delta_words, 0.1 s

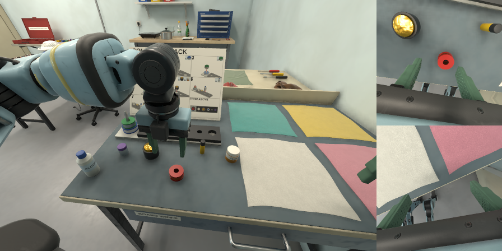R 404 243 134, 0 100 0, 94 0 -34, 110. L -52 277 252, 0 100 0, 98 0 -18, 64. Base. Head 20 38. Camera 1168, 0 61 79, 100 0 0

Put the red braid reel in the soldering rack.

R up 1 L right 12 down 20 near 12 tipaway 0 E500501
